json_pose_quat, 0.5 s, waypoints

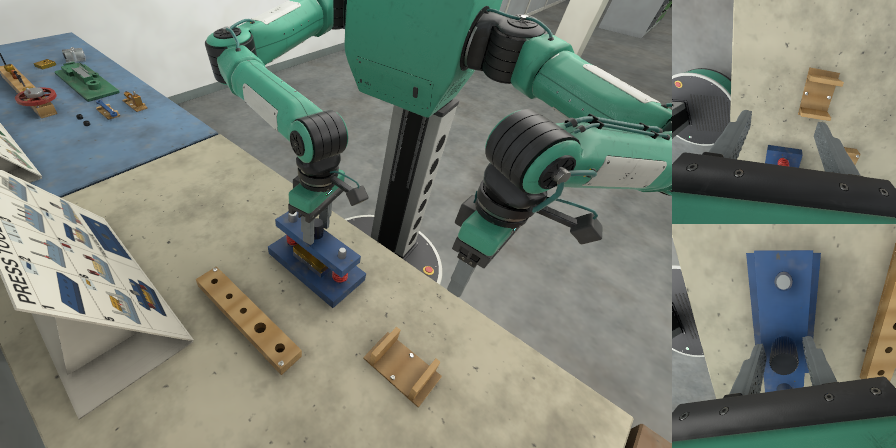R 600 132 116, 0 0 -100, 100 8 0, 43. L 591 420 212, 0 0 -100, 100 -10 0, 72. Camera 997 453 631, -59 -41 -70, -61 79 6
{"right": {"position": [0.600, 0.132, 0.116], "rotation": [0.000, 0.679, 0.734, 0.000], "gripper": 0.043}, "left": {"position": [0.591, 0.420, 0.212], "rotation": [0.001, 0.741, 0.671, 0.001], "gripper": 0.072}}

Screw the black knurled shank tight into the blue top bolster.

{"right": {"position": [0.599, 0.132, 0.116], "rotation": [0.000, 0.680, 0.734, -0.001], "gripper": 0.034}, "left": {"position": [0.590, 0.420, 0.212], "rotation": [0.001, 0.742, 0.671, 0.002]}}
